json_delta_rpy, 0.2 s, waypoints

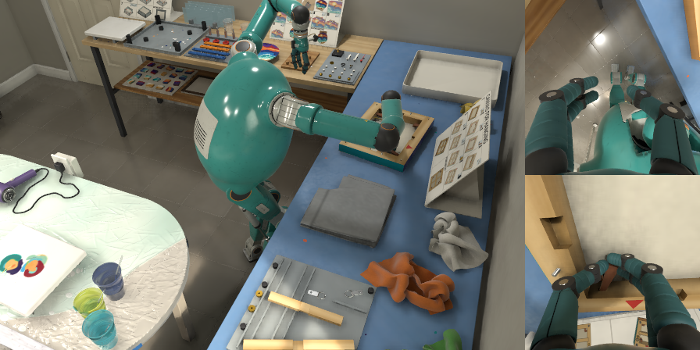R 483 -285 824, 6 -10 -99, 85 53 0, 4, tips 0 -14 145, 12 1 144, -12 13 147. L 293 138 1052, 0 1 -100, -1 -100 -1, 40, tips 0 29 146, 12 -28 147, -12 -28 147. Base. Camera -518 -1434 2027, 26 70 -67, 91 -41 -7

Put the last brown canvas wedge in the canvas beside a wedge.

{"right": {"position": {"x": 1.3, "y": -2.5, "z": 2.0}, "rotation": {"roll": 0.9, "pitch": 0.1, "yaw": 0.0}, "grip": 0.00, "thumb": {"thumb_x": 0.0, "thumb_y": 6.7, "thumb_z": -2.5}, "index": {"index_x": 0.0, "index_y": 0.6, "index_z": -0.1}, "middle": {"middle_x": 0.0, "middle_y": -12.7, "middle_z": -4.9}}, "left": {"position": {"x": 0.0, "y": -0.1, "z": 0.1}, "thumb": {"thumb_x": 0.0, "thumb_y": 0.0, "thumb_z": 0.1}, "index": {"index_x": 0.0, "index_y": 0.3, "index_z": 0.4}, "middle": {"middle_x": 0.0, "middle_y": 0.3, "middle_z": 0.4}}, "base": {"forward": 0.0, "left": 0.1, "turn_left": 0.0}}
